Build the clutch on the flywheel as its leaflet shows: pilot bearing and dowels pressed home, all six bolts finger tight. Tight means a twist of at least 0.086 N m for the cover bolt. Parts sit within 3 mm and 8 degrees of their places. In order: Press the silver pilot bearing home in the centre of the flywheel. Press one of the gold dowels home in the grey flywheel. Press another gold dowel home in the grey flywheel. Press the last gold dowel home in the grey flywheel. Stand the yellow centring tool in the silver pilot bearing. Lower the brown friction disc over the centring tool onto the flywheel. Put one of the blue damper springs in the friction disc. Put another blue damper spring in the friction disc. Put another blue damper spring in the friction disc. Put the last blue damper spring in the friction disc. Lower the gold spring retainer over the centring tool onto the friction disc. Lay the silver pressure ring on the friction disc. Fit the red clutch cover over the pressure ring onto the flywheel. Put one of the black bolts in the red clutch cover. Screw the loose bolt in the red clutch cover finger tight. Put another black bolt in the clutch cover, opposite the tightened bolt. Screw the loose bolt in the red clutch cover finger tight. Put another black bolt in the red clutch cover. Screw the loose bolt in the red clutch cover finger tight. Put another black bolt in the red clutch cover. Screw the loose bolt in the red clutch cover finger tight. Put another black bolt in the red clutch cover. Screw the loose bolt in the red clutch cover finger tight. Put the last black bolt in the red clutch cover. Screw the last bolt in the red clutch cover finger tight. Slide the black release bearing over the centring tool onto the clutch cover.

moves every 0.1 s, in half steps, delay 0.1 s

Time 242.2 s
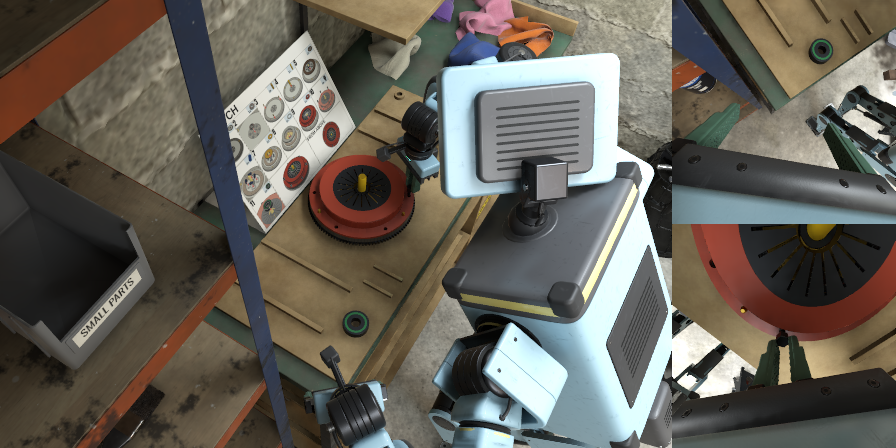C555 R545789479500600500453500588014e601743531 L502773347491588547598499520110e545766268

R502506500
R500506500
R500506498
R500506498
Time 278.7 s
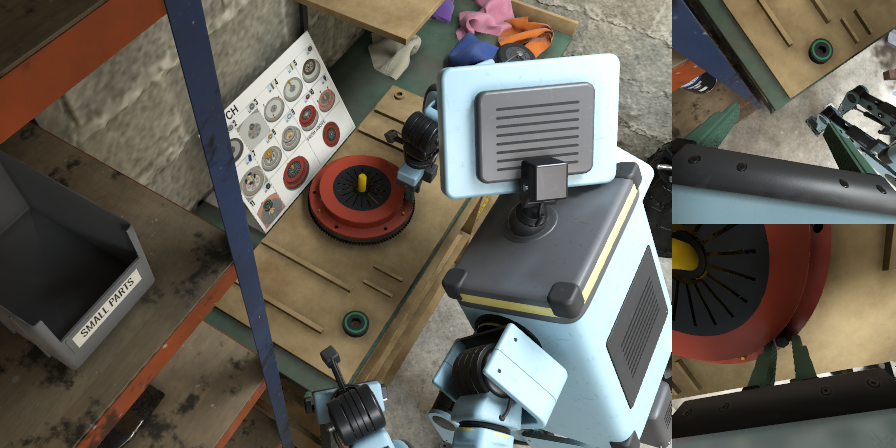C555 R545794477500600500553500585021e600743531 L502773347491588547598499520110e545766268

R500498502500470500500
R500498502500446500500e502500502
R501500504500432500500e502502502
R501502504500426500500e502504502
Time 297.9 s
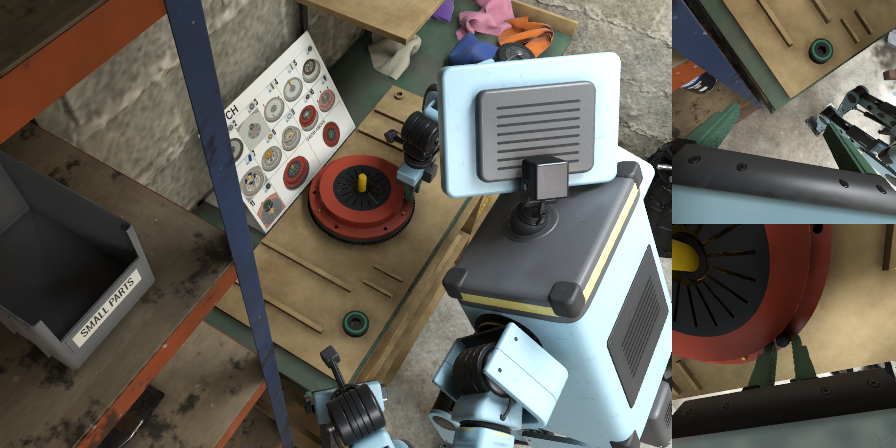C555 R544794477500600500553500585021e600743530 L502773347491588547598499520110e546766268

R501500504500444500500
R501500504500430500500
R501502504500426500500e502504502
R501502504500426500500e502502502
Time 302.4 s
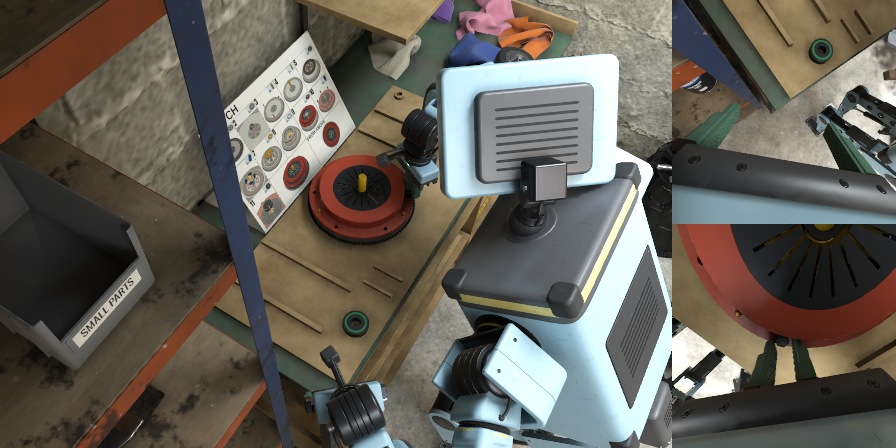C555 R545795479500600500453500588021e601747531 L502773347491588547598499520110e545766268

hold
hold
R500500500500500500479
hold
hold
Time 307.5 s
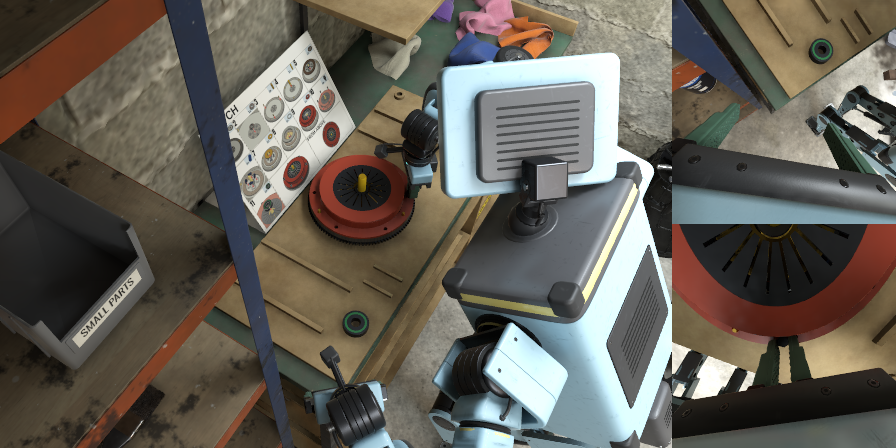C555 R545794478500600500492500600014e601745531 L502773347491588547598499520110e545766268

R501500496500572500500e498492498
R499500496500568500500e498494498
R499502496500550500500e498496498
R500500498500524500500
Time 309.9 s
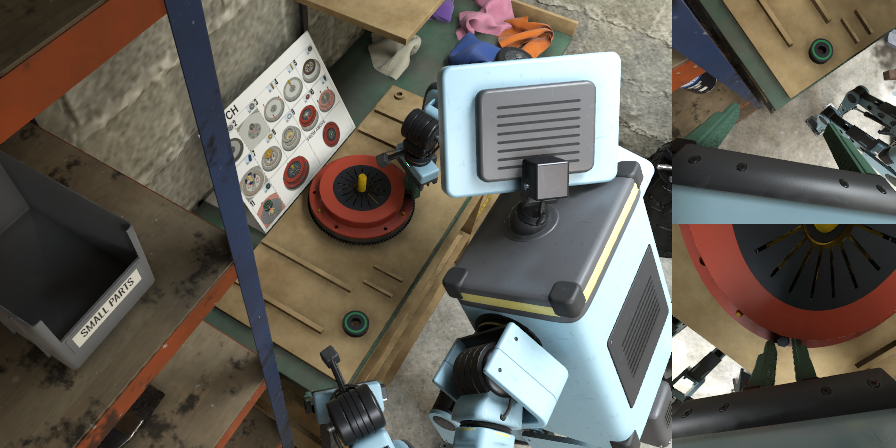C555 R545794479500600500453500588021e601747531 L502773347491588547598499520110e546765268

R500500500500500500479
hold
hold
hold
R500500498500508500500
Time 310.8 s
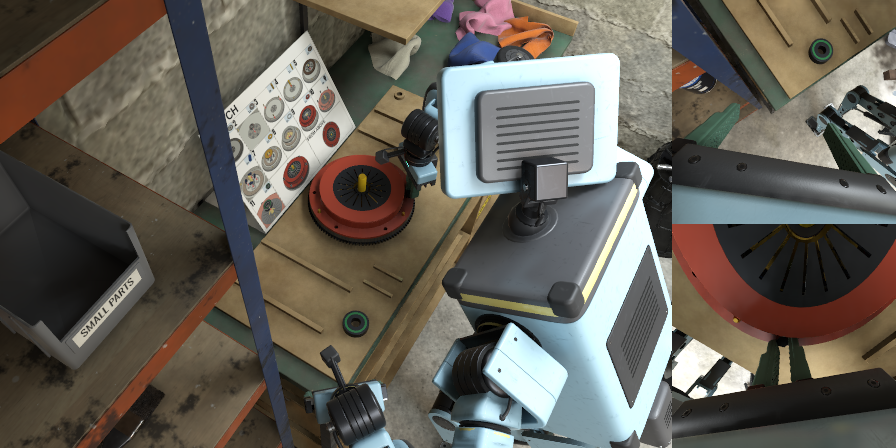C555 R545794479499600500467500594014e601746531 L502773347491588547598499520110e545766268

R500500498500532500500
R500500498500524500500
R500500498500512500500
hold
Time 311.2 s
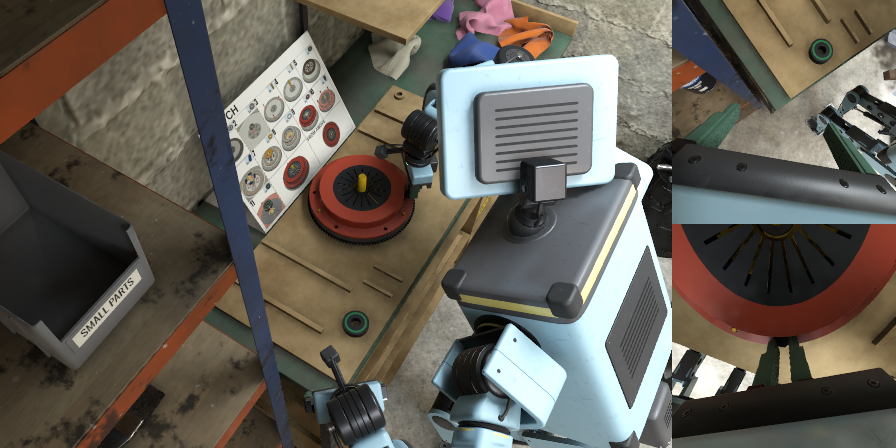C555 R545794478500600500484500599014e601745531 L502773347491588547598500520110e545767269

hold
R500500498500508500500
R502502498500516500500
R502502498500518500500
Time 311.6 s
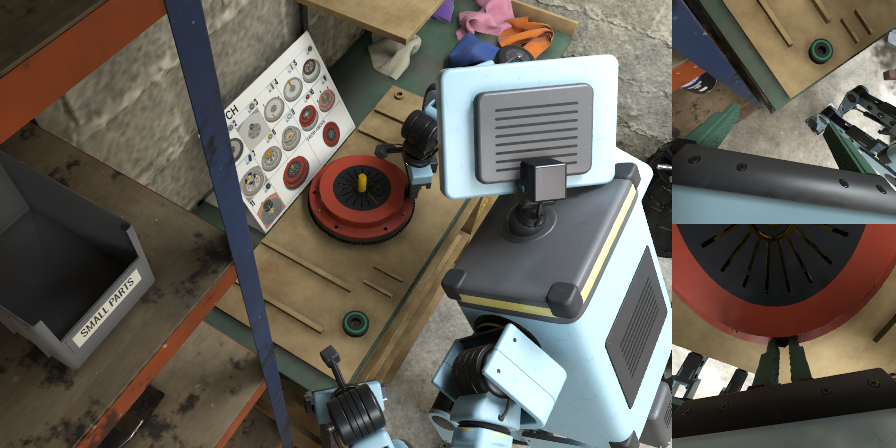C555 R545794478500600501488499599014e600745531 L502773347491588547598499520110e545767269

R502502498498518500500
hold
R502502498500506498500
hold
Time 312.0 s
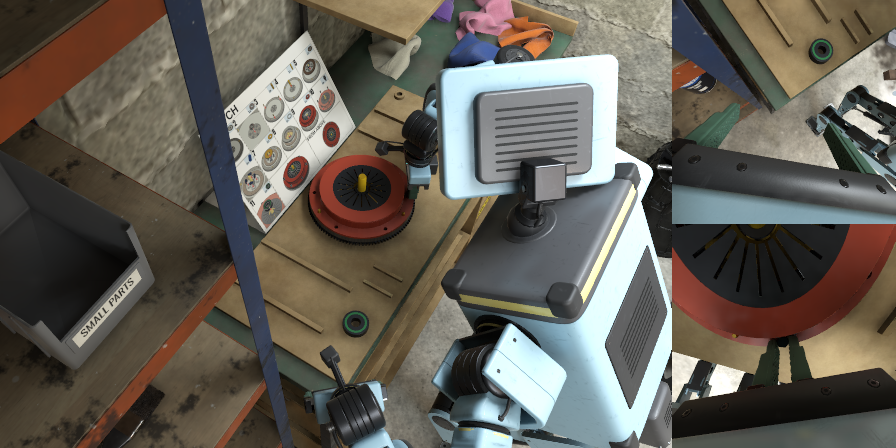C555 R545794478499600500497500600014e601745531 L502773347491588547598499520110e545767269

hold
R502502500500502500514
R502502500500500500506
hold
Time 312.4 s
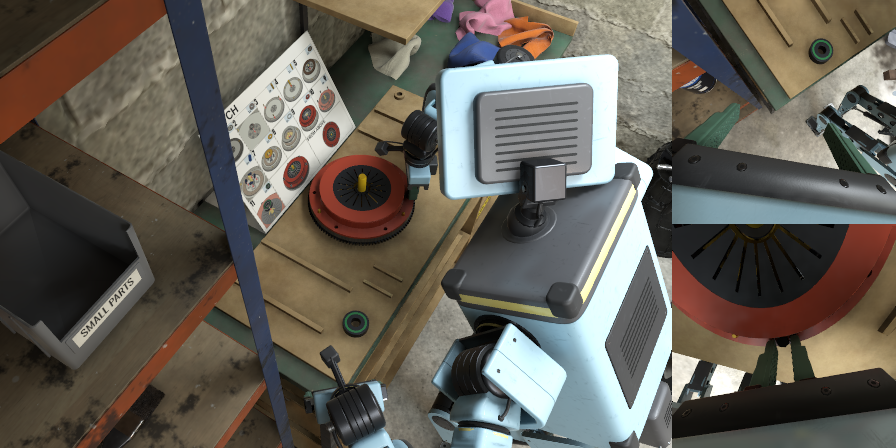C555 R545794478500600500498500600025e601745531 L502773347491588547598499520110e545767269

hold
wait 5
R498502500
hold
R500500498
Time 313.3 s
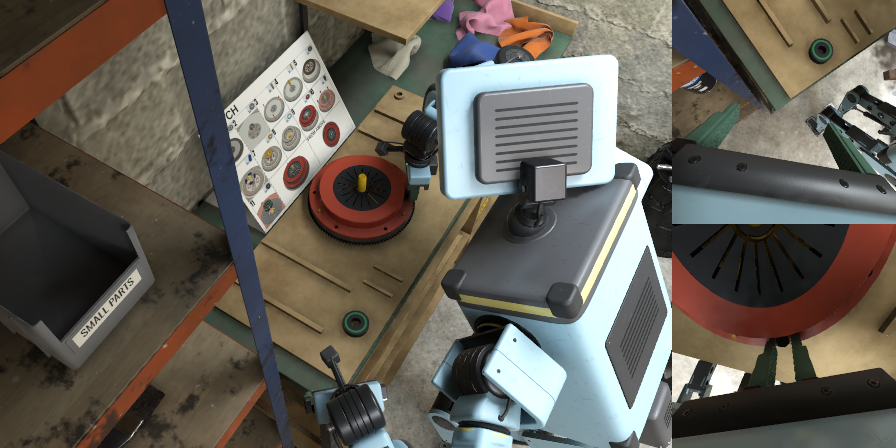C555 R545795478500600500498500600020e601745531 L502773347491588547598499520110e545767269

hold
R500498500500500500505
R500488502
R502474502500502500500
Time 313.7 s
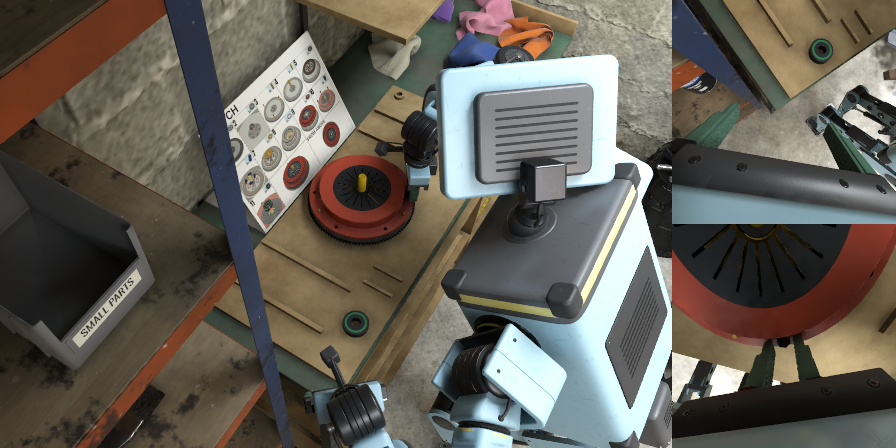C555 R545794478500600500498500600025e600745531 L502773347491588547598499520110e545767269

R505466505500506500500
R510466510500510500500
R519480521500518500500
R525494530500526500503
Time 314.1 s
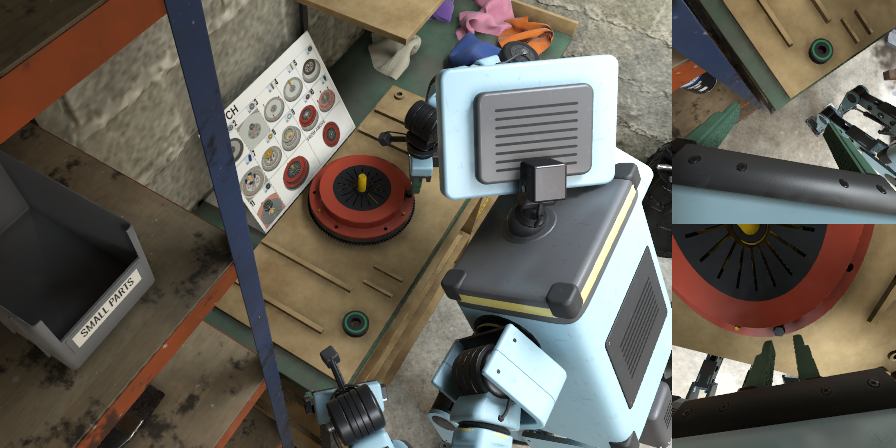C555 R546788479500600500503500600025e602742531 L502773347491588547598499520110e545767269

R530502537500532500500e546500517
R533502538500536500496e552496516
R531502539500536500500
R531502539500536498500
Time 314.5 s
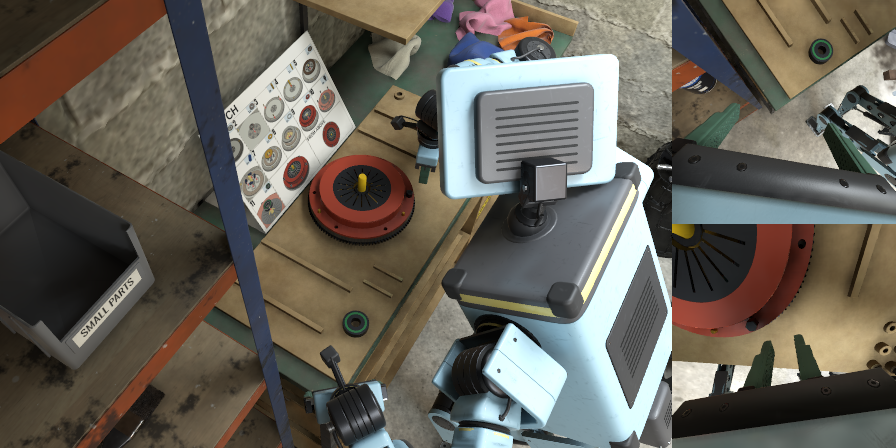C555 R553788487499600500528500596024e612742534 L502774347491588547598499520110e545766268

R531498540500536500500
R535502540500536500500
R535504540500534500500
R533504538500534500500
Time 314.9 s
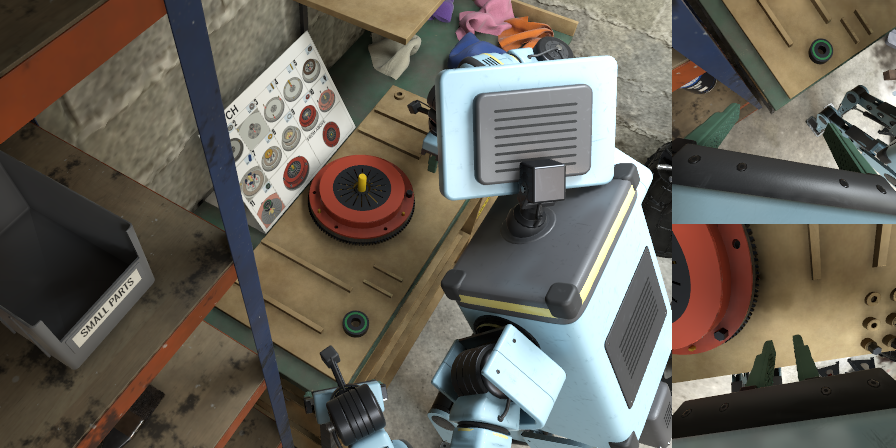C555 R560788495499600500552500585024e623744537 L502773347491588547598499520110e544767269

R533502538500536500500
R533500538500536498500e549502502
R533502538500536498500e549500500
R533502538502536500500
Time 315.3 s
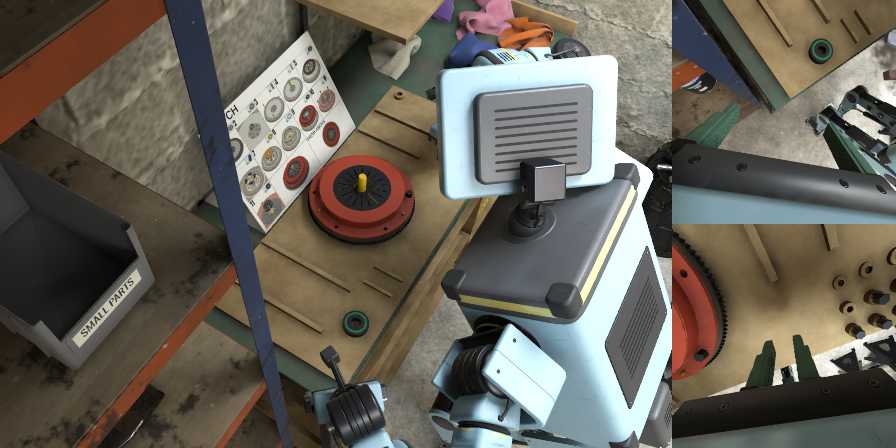C555 R567788504500600500573500569024e634745538 L502773347491588547598499520110e545767269

R533504540502536500500
R531502540500534500500
R531502540500534500500
R533500538500534500500
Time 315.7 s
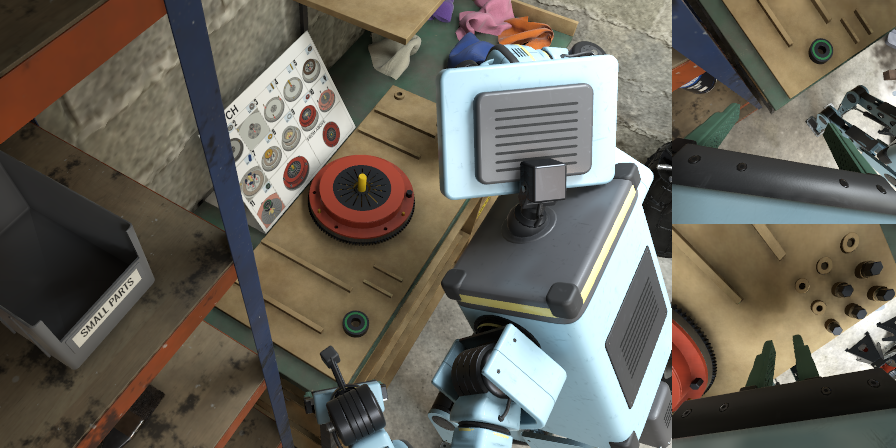C555 R574789512500600500588500548024e645747537 L502773347491588547598499520110e545767269

R533500538500536500500
R533500538500536500500
R533500538500536500500
R533502538500534500500
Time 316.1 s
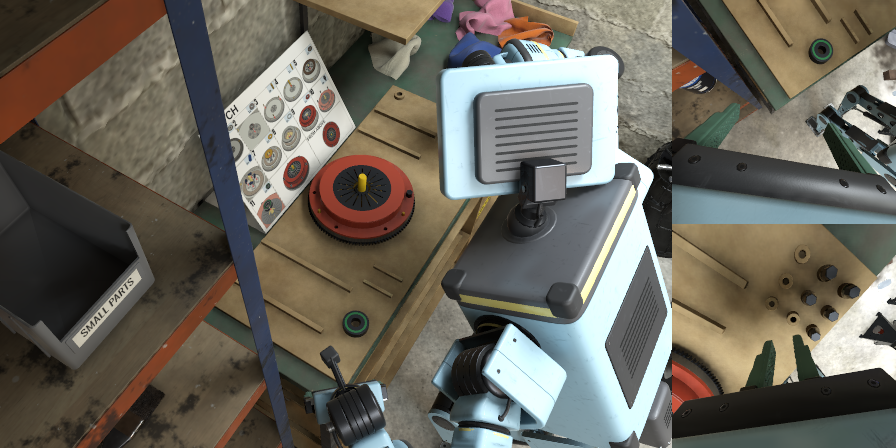C555 R581789520500600500597500523024e654749536 L502773347491588547598499520110e545767269

R530502535500530500500
R527504531500526498500
R519512525502520498500
R514522518502514500500
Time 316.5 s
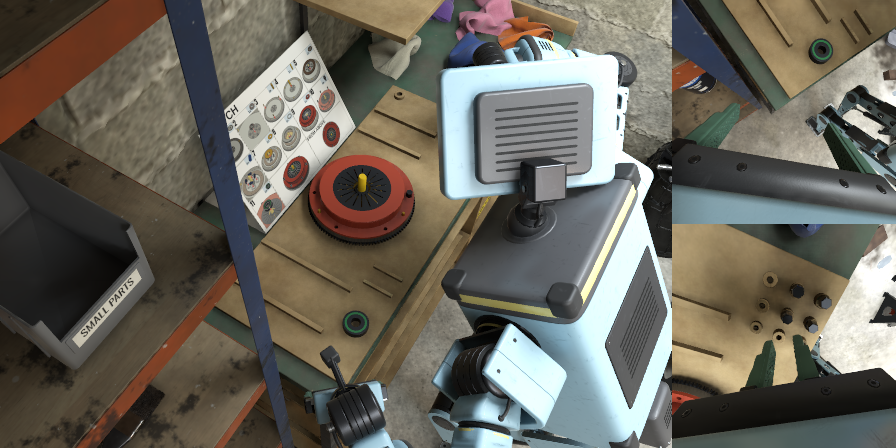C555 R587790527500600500600500501024e662751533 L502773347491588547598499520110e545767269

R509526512
R506526509
R501516504500500500500
R500506500
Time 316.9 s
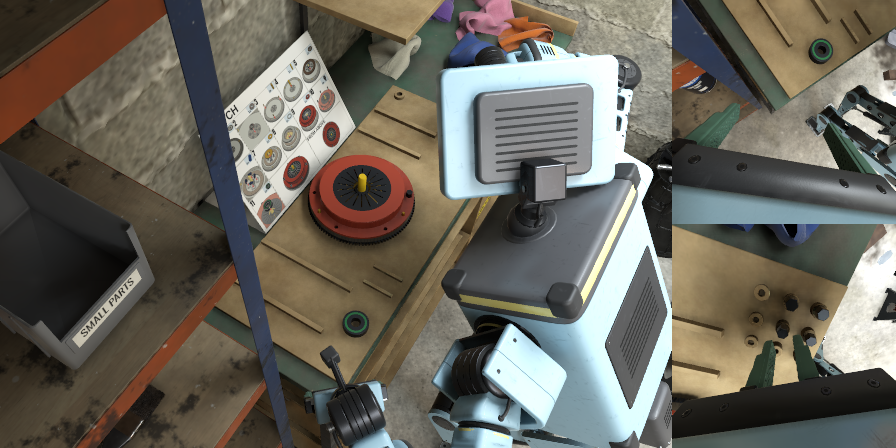C555 R589795530500600500600500497024e665753532 L502773347491588547598499520110e545767269

hold
hold
R500508500
R500518502
R500522502
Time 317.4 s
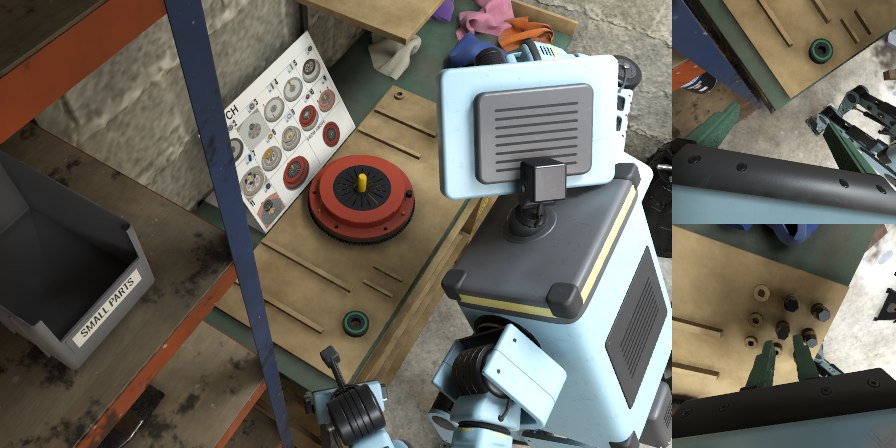C555 R589796530500600500600500497024e665753532 L502773347491588547598499520110e545767269

R500520502
hold
R500504500
hold
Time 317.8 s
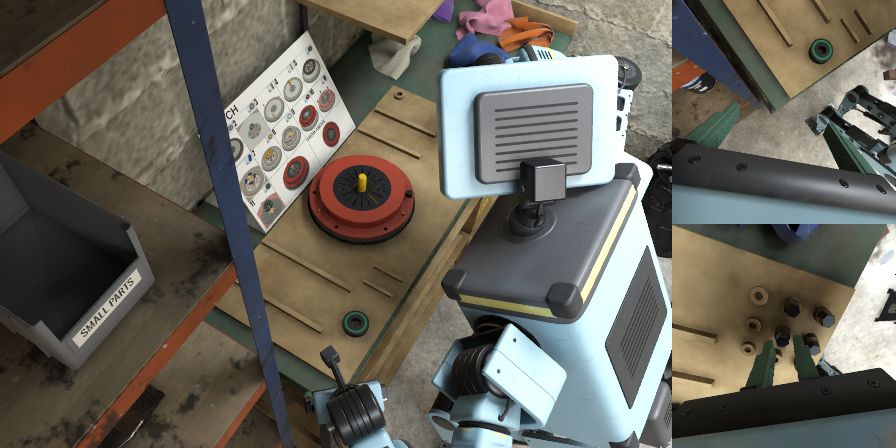C555 R589800530500600500600500497024e666754532 L502773347491588547598499520110e545767269

R500500500500500500476
hold
hold
hold
hold
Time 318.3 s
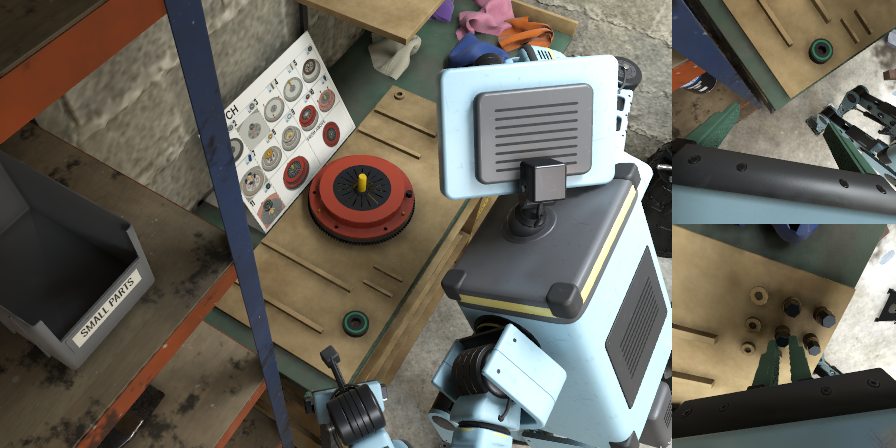C555 R589800530500600500600500497014e666754532 L502773347491588547598499520110e545767269

hold
R500488500
R500476498
R495470495500502500500
R489468488500504500500
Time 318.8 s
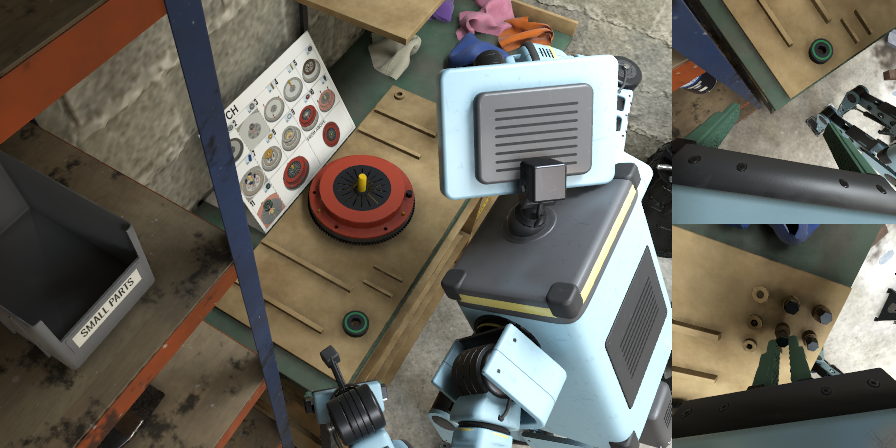C555 R589797530500600500600500497014e665753532 L502773347491588547598499520110e545767269

R478468472500508500500
R467468458500512500500e458478513 Le500498500
R456466446500516500500
R448462437500520500500
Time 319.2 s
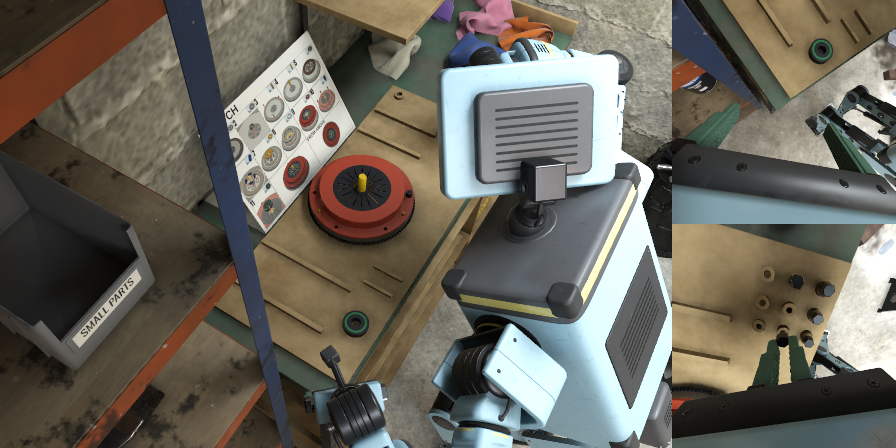C555 R583790523500600501599500489014e660751534 L502773347491588547598499520110e545766269

R441466435498522500500
R434470438498522500500
R425480444500524500500e405466504
R418488450500524500500
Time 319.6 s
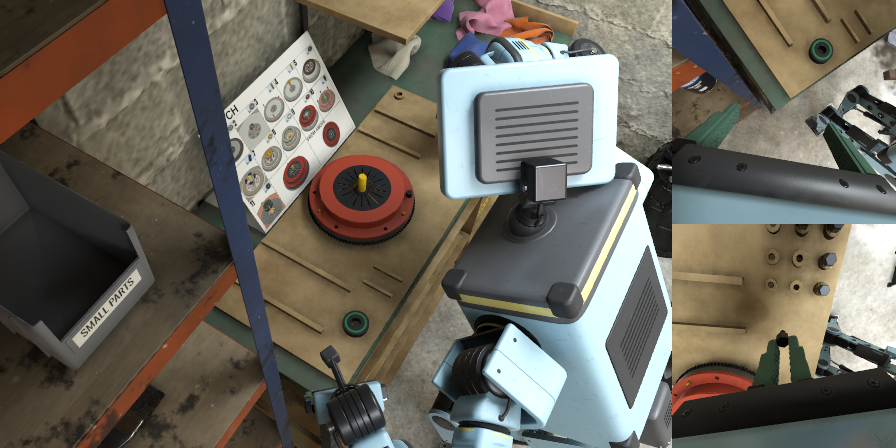C555 R570783510500600500596500473014e643745537 L502773347491588547598499520110e545766269

R415492455500524500500
R415492455498524502500
R417490454500524502500
R415488455500524502500e411474474
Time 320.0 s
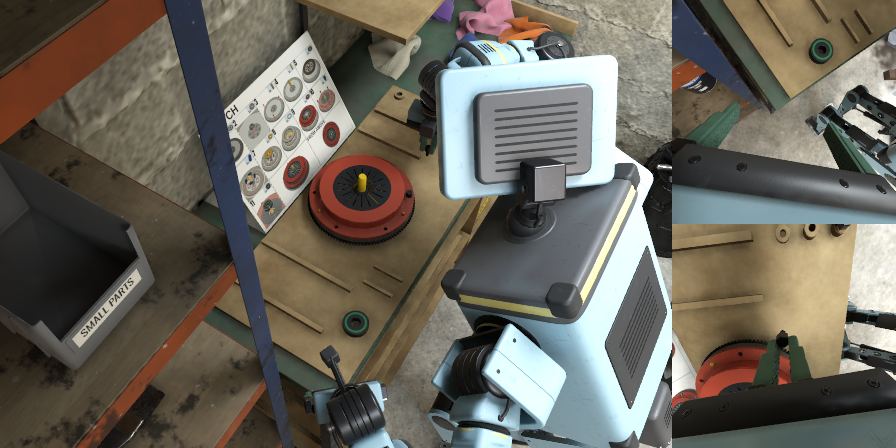C555 R552781500501600500590500456014e622739536 L502773347491588546598499520110e545767269

R410492462500524500500
R404496471500524500500
R404500479500524500500
R405500485500524502500
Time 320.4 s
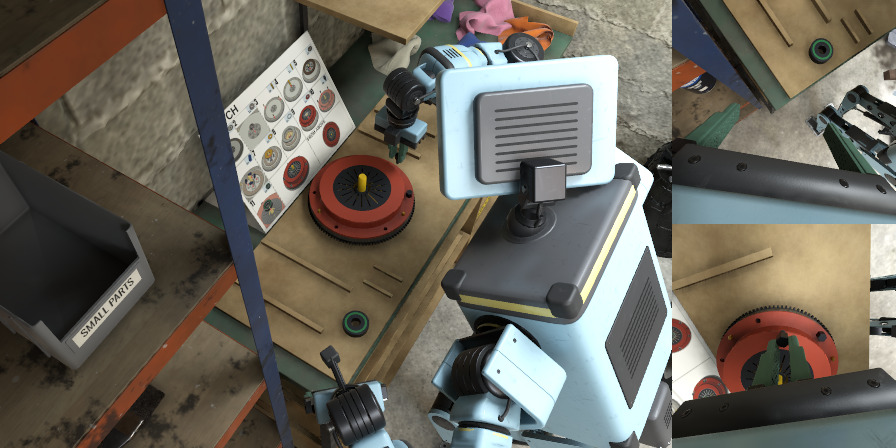C555 R532779493501600500581499441014e602735529 L502773347491588546598499520110e545767269

R404502490500524502500
R404502490500524502500
R406502483500522502500
R411500474500522502500
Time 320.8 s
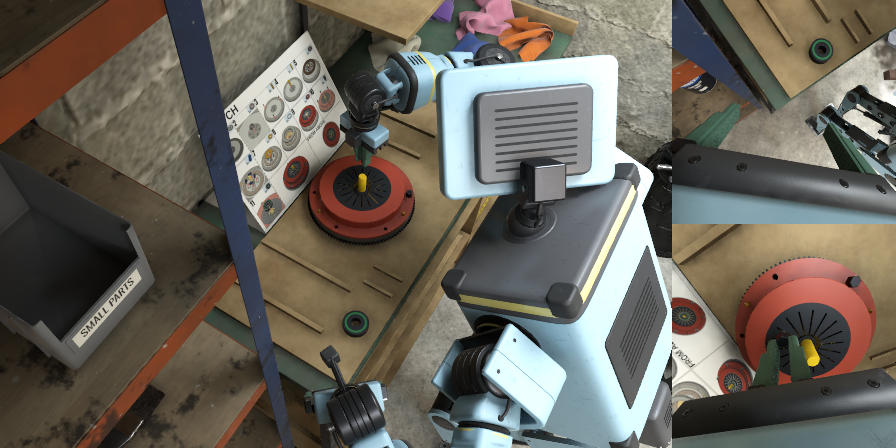C555 R511779490501600500569499427014e585735519 L502773347491588546598499520110e545767269

R414502469502524502500
R416504469502524502500
R422504469500522502500
R431506472500518502500
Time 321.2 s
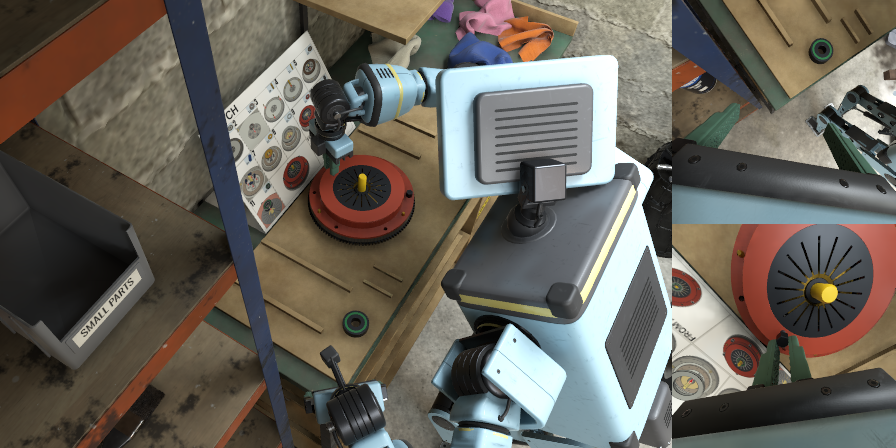C555 R493780484501600500555499417014e569735504 L502773347491588546598499520110e545767269

R448512478500512502500
R468518486500508500500
R485524495
R494528499
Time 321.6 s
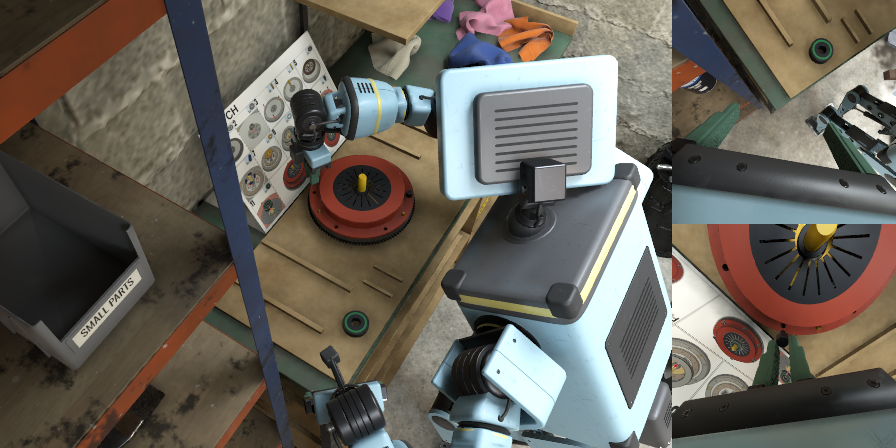C555 R484783479501600499547499412014e560738490 L502773347491588547598499520110e545767269

R500530500
R502526500
R502516500
hold
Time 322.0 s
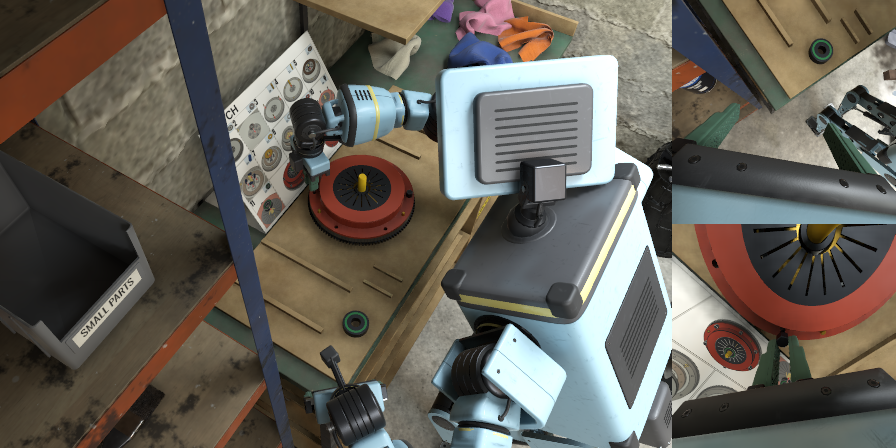C555 R483789479501600500548499412014e559741491 L502773347491588547598499520110e545767269

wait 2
R500500500
R500502502
R500504502
R500504500
R500504500
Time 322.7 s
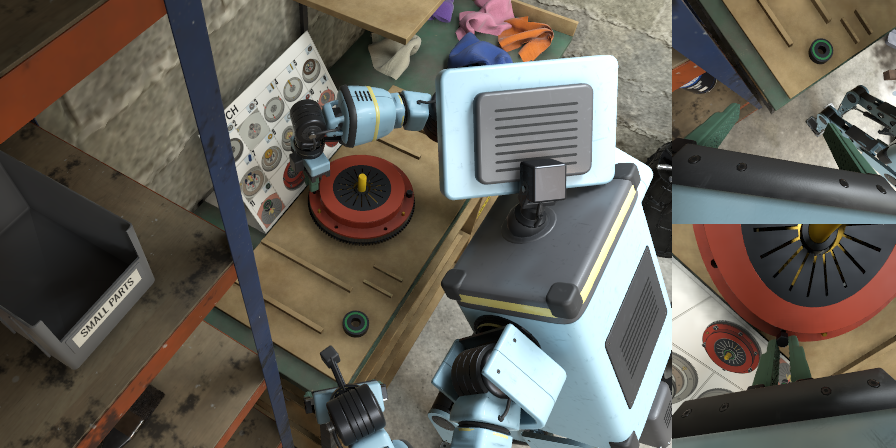C555 R483789479501600500548499412014e559741491 L502773347491588547598499520110e545767269

R500506500
R500506500
R500506500
R500506502
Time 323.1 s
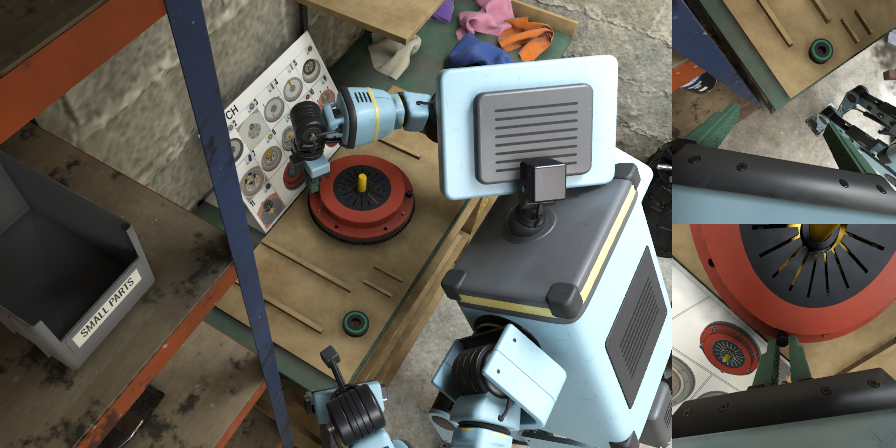C555 R483790479501600500548499412014e559742491 L502773347491588547598499520110e545767269

R500508502
R500506500
R500506500
hold
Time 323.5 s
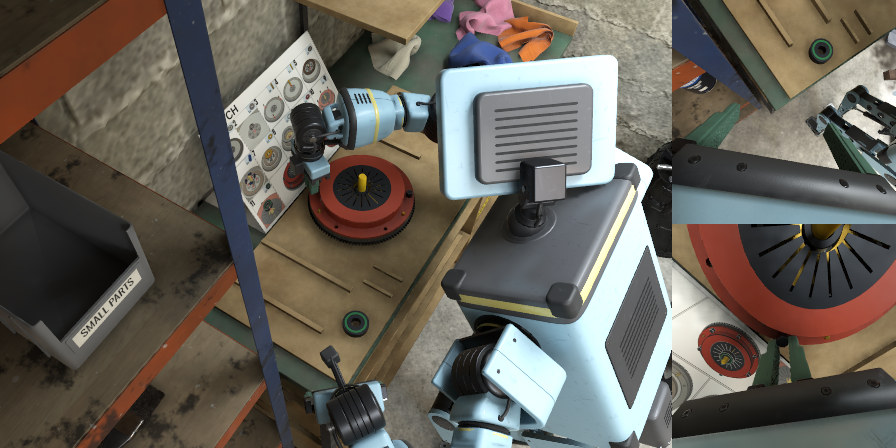C555 R483792480500600500548499412014e559743492 L502773347491588547598499520110e545767269

hold
hold
R500502500
R500504500
R500506500
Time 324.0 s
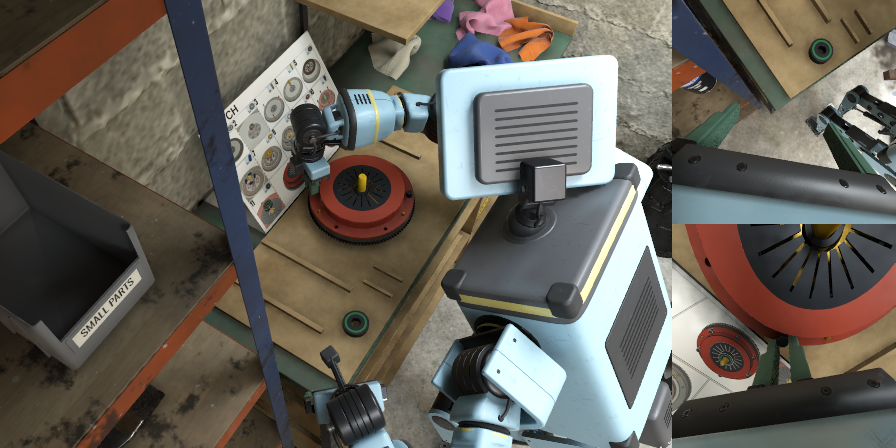C555 R483792480501600500548499412014e559743492 L502773347491588547598499520110e545767269

R500506500
R500506500
R500504500
hold
R500506500500502500500
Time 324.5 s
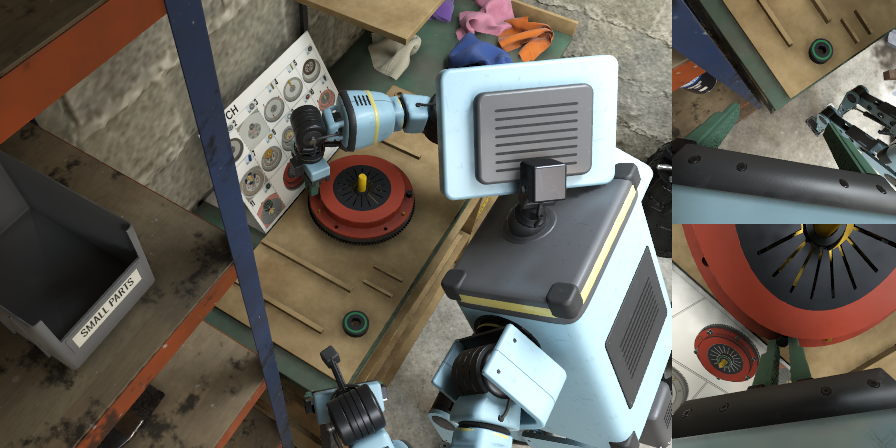C555 R483793480501600500548499412014e559744492 L502773347491588547598499520110e545767269

R500506502500508500500
R500506502500516500500
R500506502502520500500
R500506502502522500500
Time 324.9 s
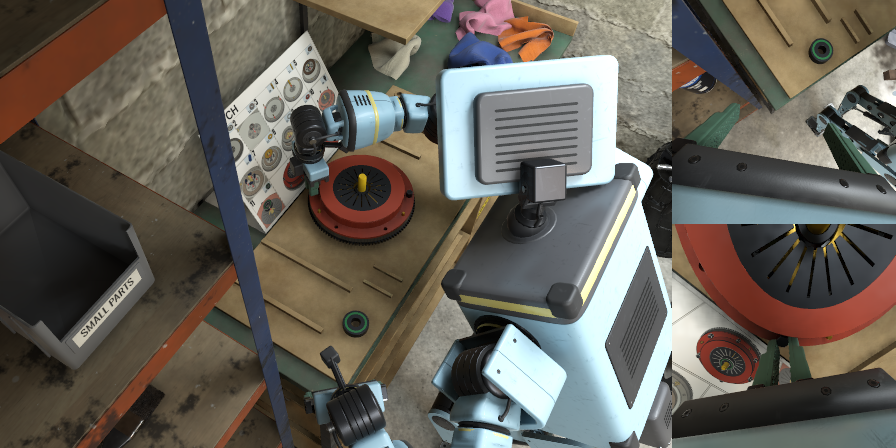C555 R483793480500600500541499409014e559744492 L502773347491588547598499520110e545767269

R500504502500526500500
R500504502500528500500
R500504502500532500500
R500504502500534500500e500494500
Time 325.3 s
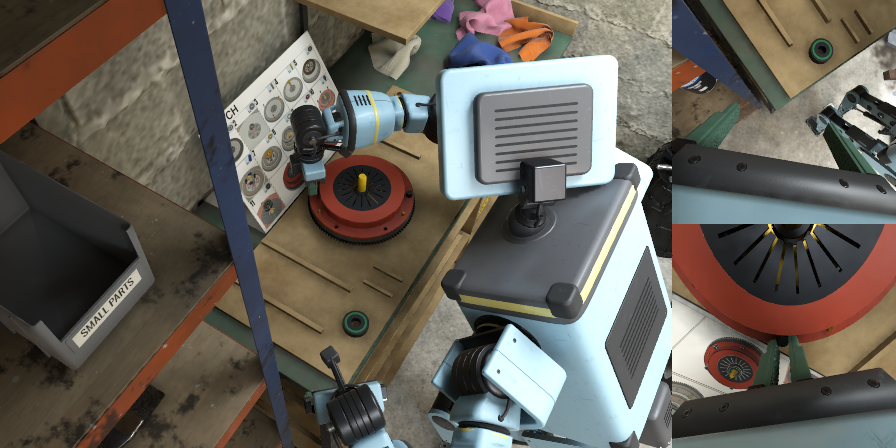C555 R483793480500600500523500403014e560743492 L502773347491588547598499520110e545767269

R500506502500536500500
R500506502500536500500
R500506502500538500500
R500506502500538500500
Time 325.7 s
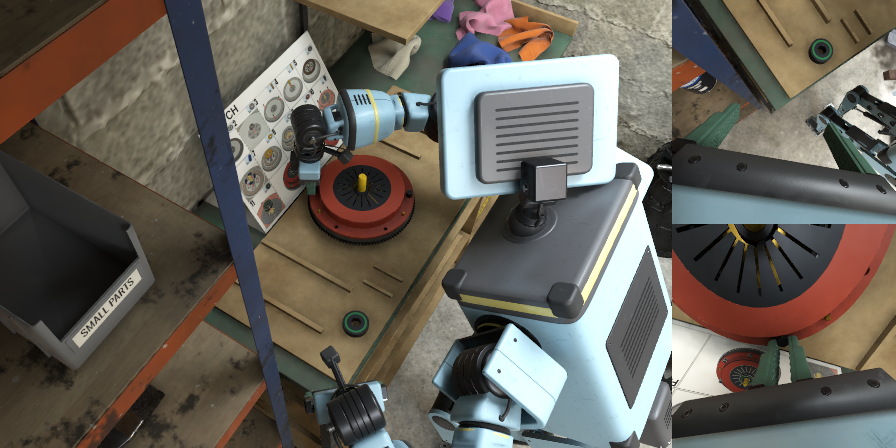C555 R483793480500600500496500400014e560742492 L502773347491588547598499520110e545766269

R500506502500536500500
R500506502500534500500
R500506502500532500500
R500506502500530500500
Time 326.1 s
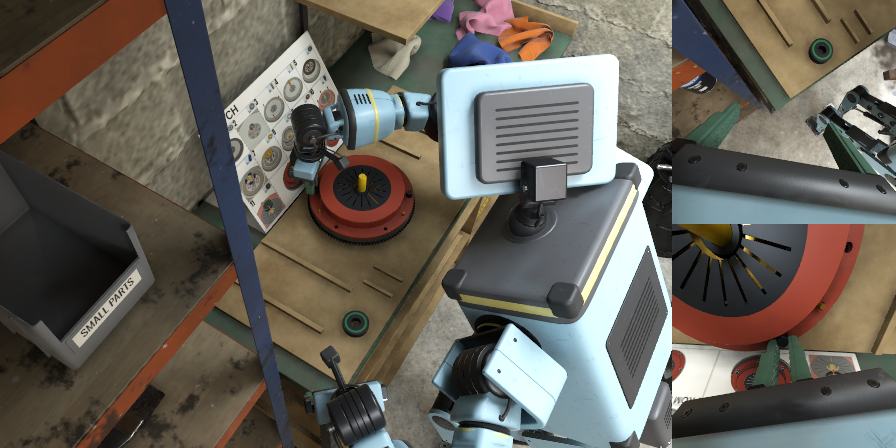C555 R483793481500600500471500404014e560742492 L502773347491588547598499520110e545766269

R500506502500526500500
R500504502500524500500
R500504502500522500500
R500504502500518500500
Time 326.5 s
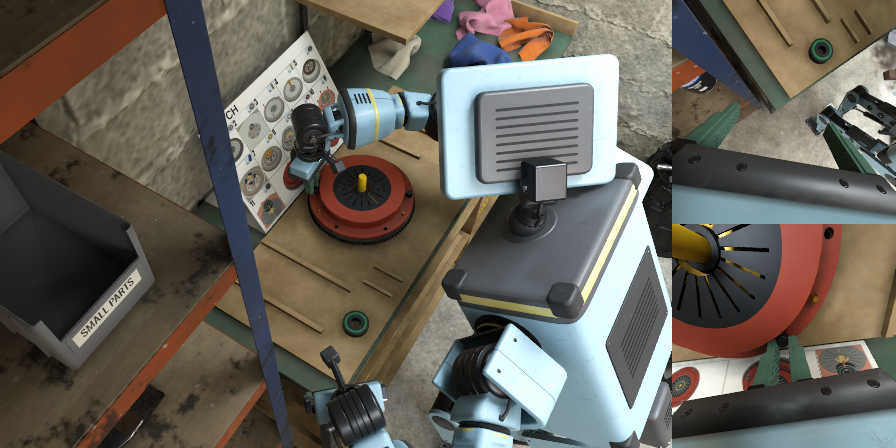C555 R484793481500600500453500412014e560742492 L502773347491588547598499520110e545766268

R500504502500512500500
hold
hold
R500504500500500500515
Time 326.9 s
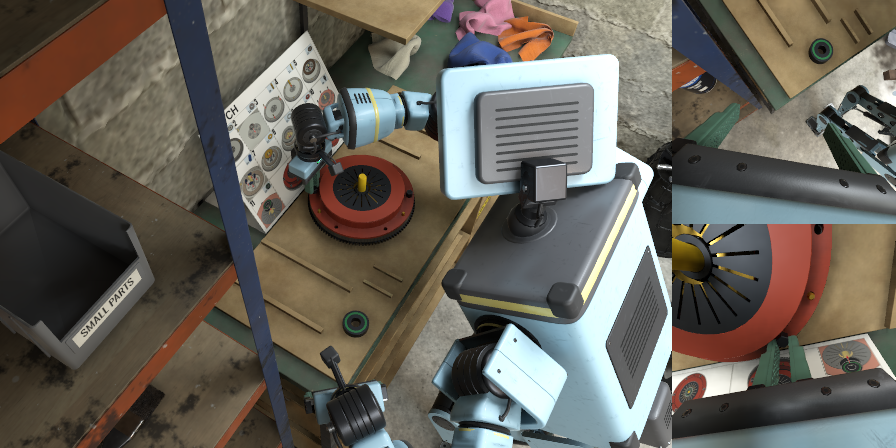C555 R484793481500600500447500415014e560742492 L502773347491588547598499520110e545766269

R500504500500500500507
hold
hold
R500500498500494500500
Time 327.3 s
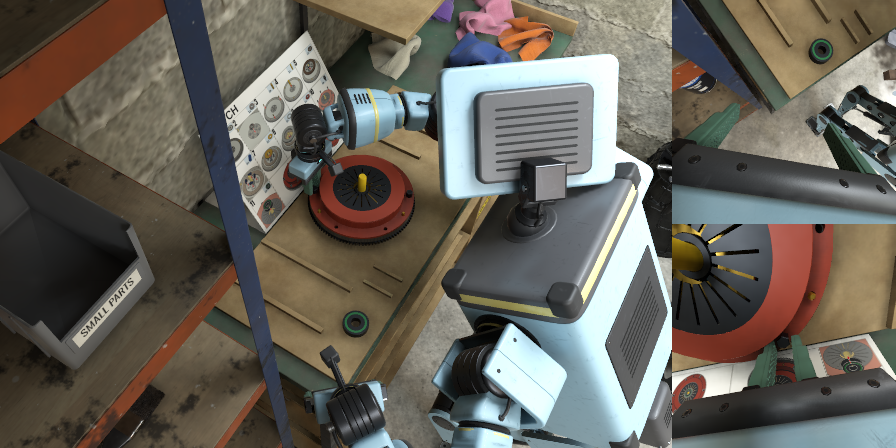C555 R484794481500600500447500415021e560742493 L502773347491588547598499520110e545766269

R500500498500470500500
R497500496500444500500
R497500496500430500500
R499500496500428500500
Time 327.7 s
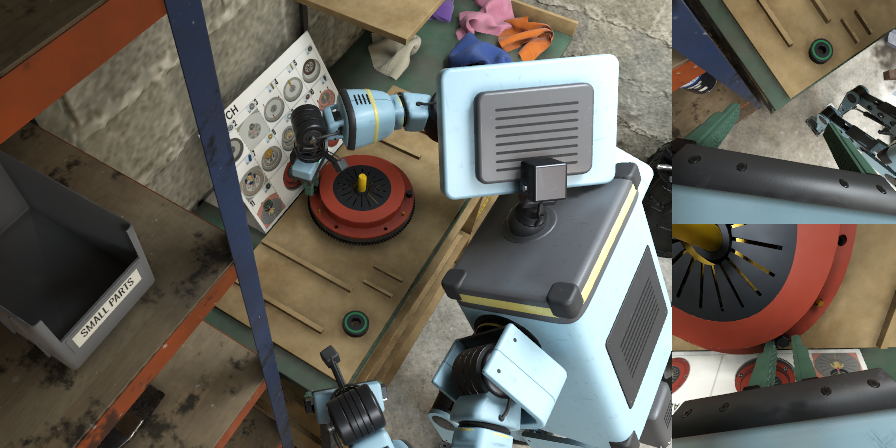C555 R483794481500600500473500404021e560742492 L502773347491588547598499520110e545766269

R501500496500426500500
R501500496500426500500
R502500498500430500500
R502502498500440500500
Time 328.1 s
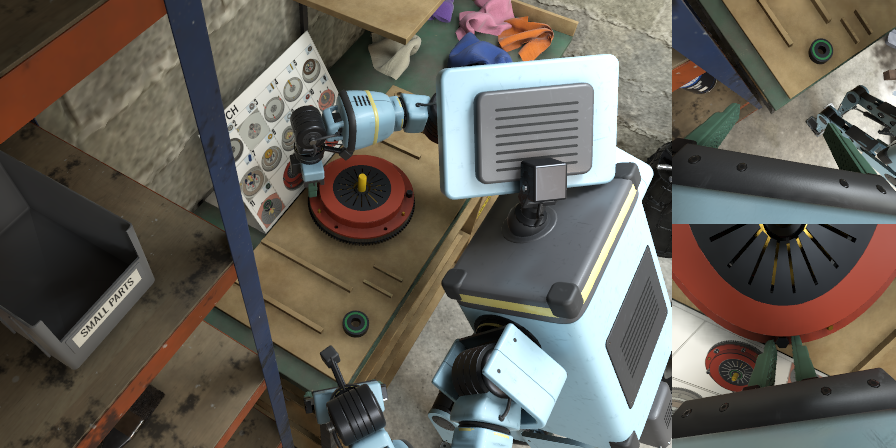C555 R483794480500600500526500403021e560743492 L502773347491588547598499520110e545766269

R502502498500462500500
R500502498
hold
hold
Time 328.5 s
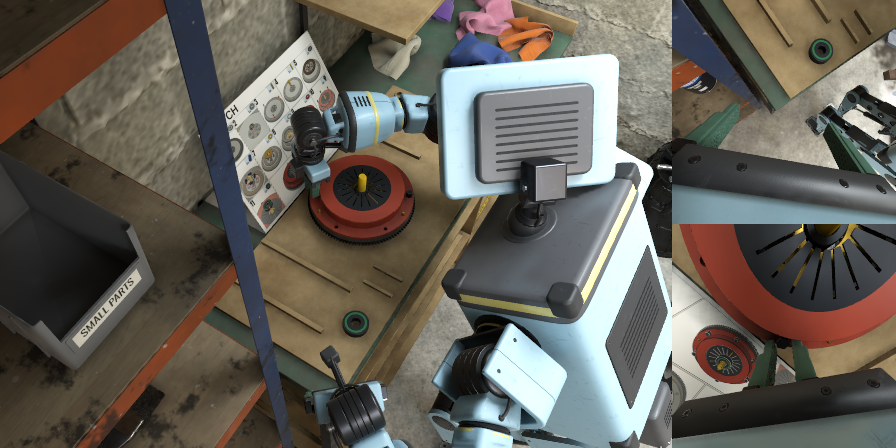C555 R483794479500600500548500412021e560744492 L502773347491588547598499520110e545766269

R500500500500500500479
hold
hold
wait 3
R500500500500506500500
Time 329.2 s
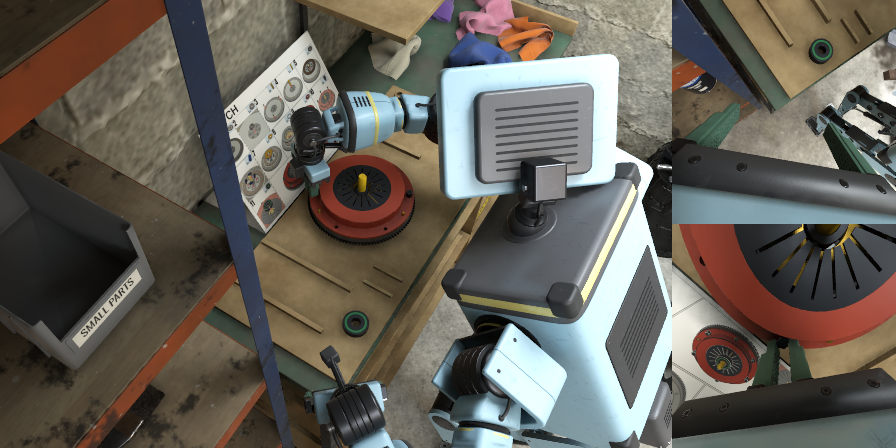C555 R483794480500600500548500412014e560744492 L502773347491588547598499520110e545766269

R500500500500530500500
R500500502500556500500
R500500502500570500500
R501500504500574500500
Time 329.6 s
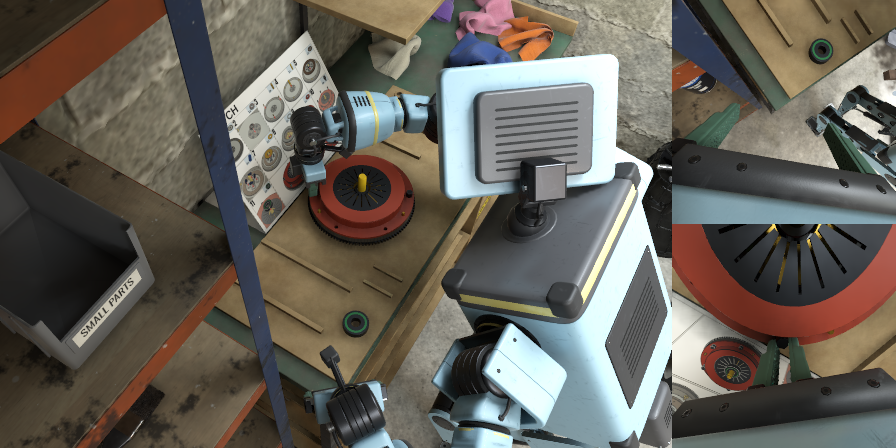C555 R483794480500600500522500402014e560744492 L502773347491588547598499520110e545766269

R501500504500574500500
R501500504500574500500
R501500504500570500500
R501500504500562500500
